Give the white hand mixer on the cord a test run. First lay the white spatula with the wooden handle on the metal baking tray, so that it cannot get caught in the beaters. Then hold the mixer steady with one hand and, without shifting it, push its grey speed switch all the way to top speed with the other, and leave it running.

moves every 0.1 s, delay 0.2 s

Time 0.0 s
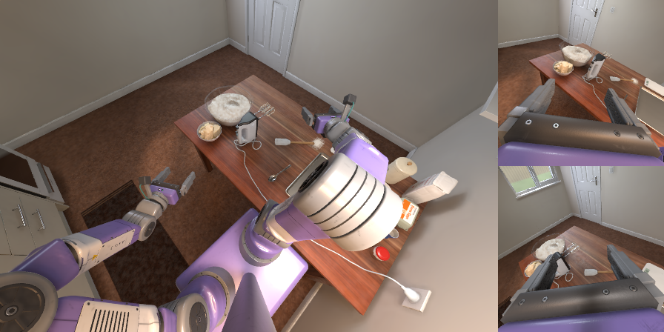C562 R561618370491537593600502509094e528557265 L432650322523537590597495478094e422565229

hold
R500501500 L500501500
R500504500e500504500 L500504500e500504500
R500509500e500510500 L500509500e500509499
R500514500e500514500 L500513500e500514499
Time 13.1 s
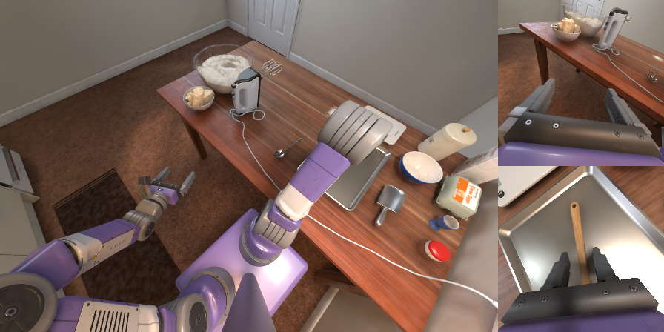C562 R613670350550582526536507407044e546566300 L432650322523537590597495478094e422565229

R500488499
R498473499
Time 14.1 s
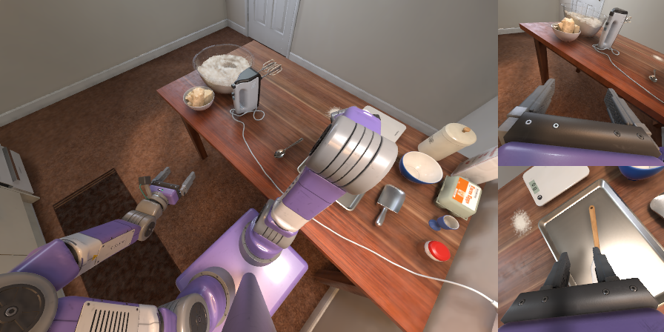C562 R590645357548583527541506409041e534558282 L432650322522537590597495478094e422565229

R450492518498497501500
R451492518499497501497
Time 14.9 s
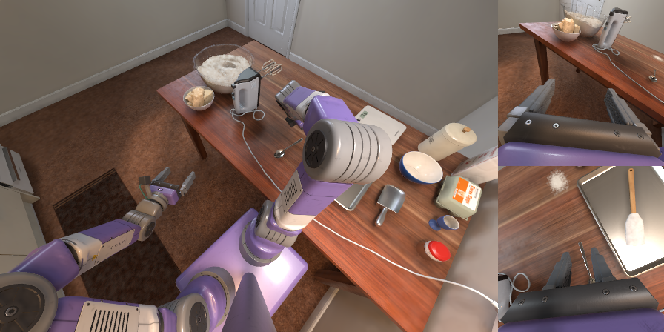C562 R549638372544585529550504414038e534559286 L432650322522537590597495478094e422565229

R451492519498496500500 L507501508497503499500
R451492518498496500500 L515503516495506499491
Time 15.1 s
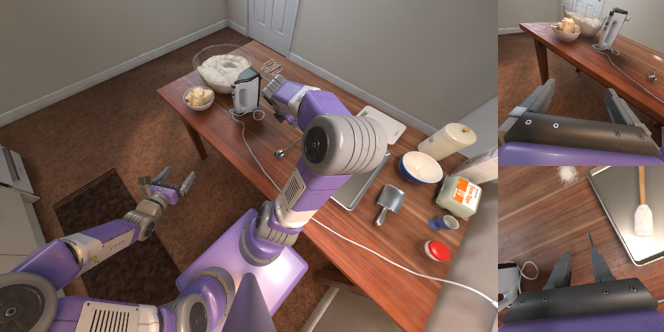C562 R535635377542586530553503416037e535560291 L433650323524537590597495477094e422565230

R451492518499497501500 L523504526492509499500
R451492518499497501500 L528505532490510500485
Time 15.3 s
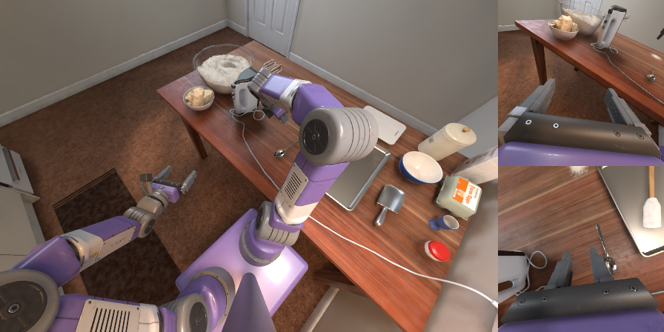C562 R527634380542586530555502417035e535562298 L436650326527540588596493473094e423565232

R451492519499496501500 L529504536490509502500
R451492519499496501497e490519538 L529504538490507504494
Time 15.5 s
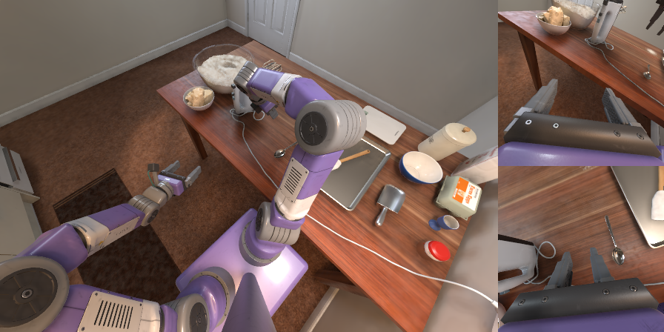C562 R516632384540587530557502418035e534565306 L442652333534546582594491467079e423567237

R451492518499496500500 L527504539491504506500
R451492518499496500500 L527504540493501507495
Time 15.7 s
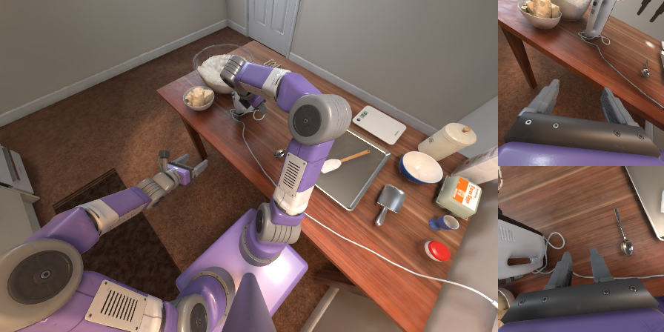C562 R503630389539587530560501420032e532569314 L450653343537555575592491461073e424569243

R450491518500496501500 L526503541495498507500
R451492519500496501497 L524502542497496507494
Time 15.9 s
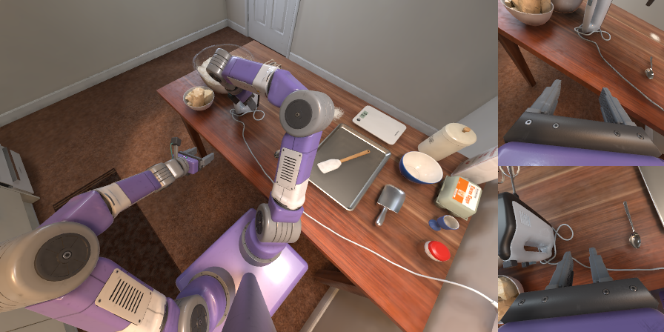C562 R494628392538587530562500421032e527574322 L454654350535560572592493461068e427571250

R453494521499496500500 L523501543499495506500
R457498523499497500500 L523501544502493506494
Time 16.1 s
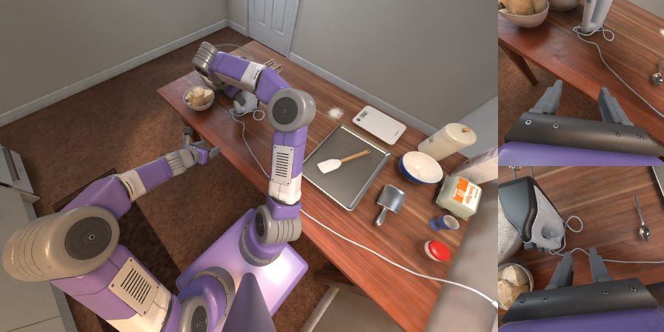C562 R483626396536588531564501423029e519579329 L459654359530563572593497464062e433573257

R473508526500498500500 L523500544505491505500
R490516528 L521500544506490503497
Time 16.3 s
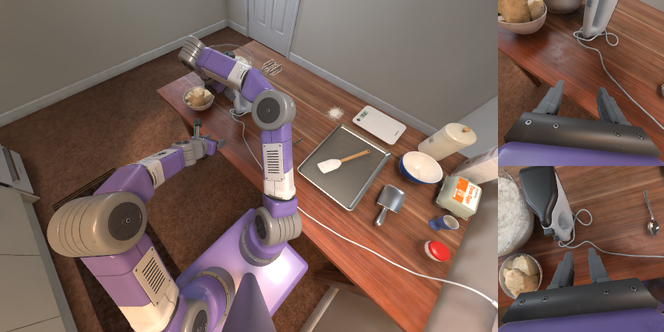C562 R474626400536588531566500425029e508585334 L465655369524564574595502468056e442576264

R500517525 L520498546509490501500
R503514518 L521497547512490499500
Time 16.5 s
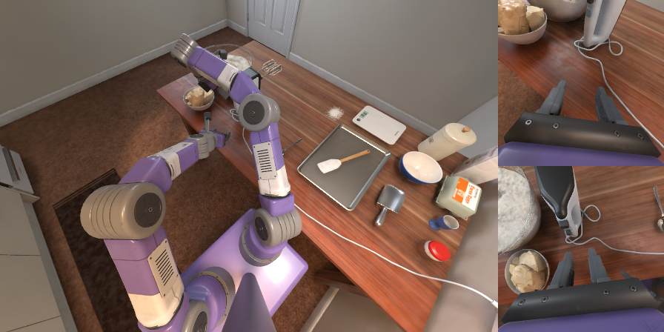C562 R471630408536588531566500425029e503590337 L471655381515560579597506477053e444581270

R502507510 L517496545514490497500
L517496541514491496500
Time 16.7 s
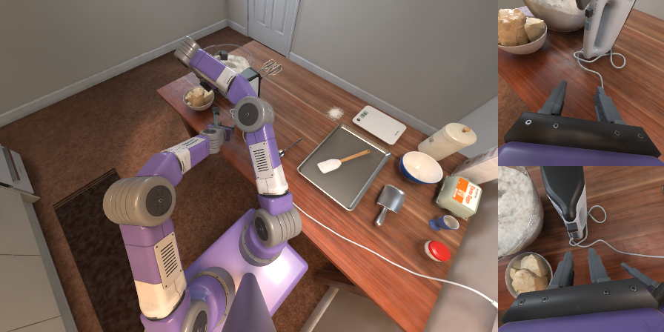C562 R472633411536588531566500425029e501593338 L475654391510552585599507485053e445589277

R500500500500499501500 L514497535513492495500
L511498528512494495500
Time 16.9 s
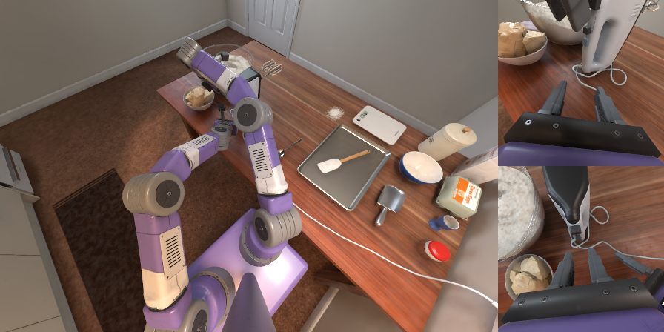C562 R472633411536588531566500425029e501594339 L478654398506545589599506490053e446598283

R500499500500500500500 L508499520509496496500
L505499513506498497500
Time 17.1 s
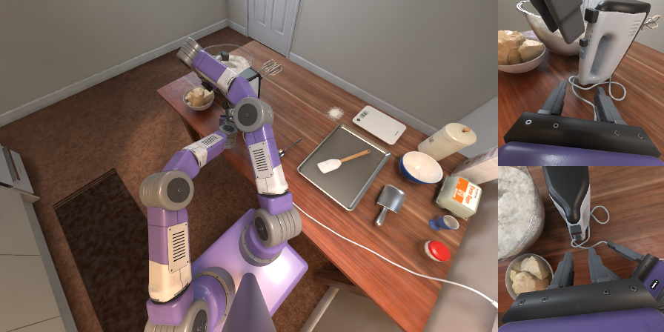C562 R472633411535588531567500426029e502594339 L481653404503537593600502496053e448605287

R500500500 L503499506504499499500
L500501502
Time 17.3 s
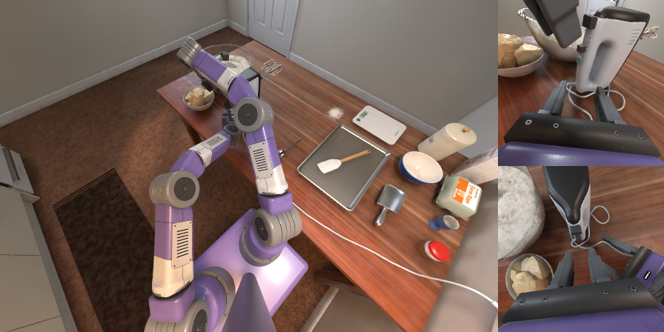C562 R472633411535588531567500425029e501594339 L482652408502532595600500498053e450609288

hold
hold
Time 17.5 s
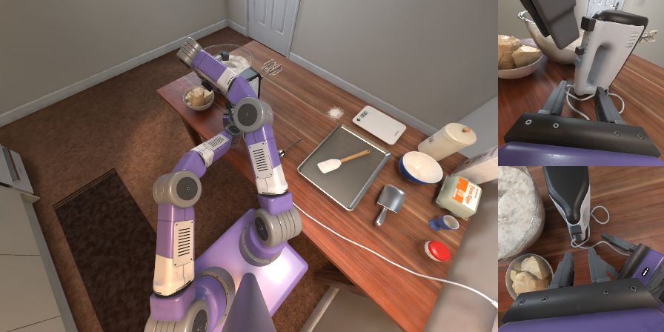C562 R472633411535588531567500425029e501594339 L482653408501531595600500498053e450610289

L500505507504501499500
L500510515508501499500
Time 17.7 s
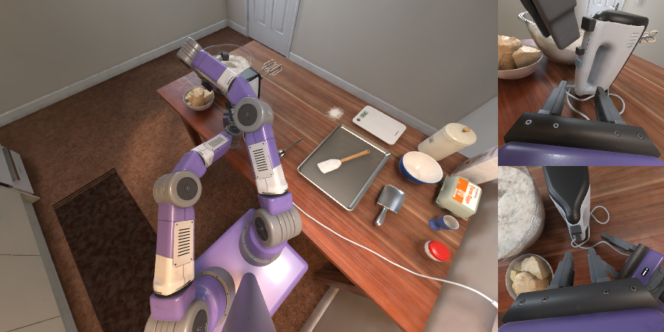C562 R472633411535588531567500425029e501594339 L482653408502530595600500498053e450610289

L500513519510500500500
L501510519510500500500
